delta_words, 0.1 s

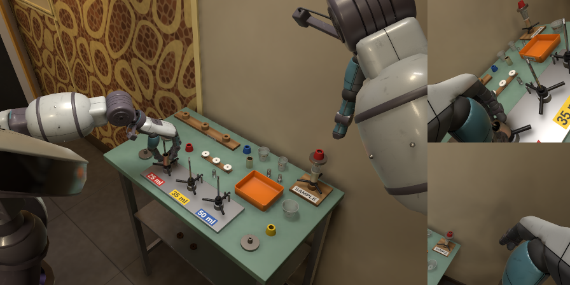R 260 389 550, 0 100 0, 75 0 66, 119, tips 21 -13 152, 30 130 154, 6 130 155. L -184 848 966, -1 100 1, -89 0 -45, 17, tips 21 -38 153, 33 -74 154, 8 -76 154. Base. Camera 934, -1 63 77, 100 2 0

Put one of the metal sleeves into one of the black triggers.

R right 0t500500500 L down 1 close 15t501495499i500502500m500503499 B500500500
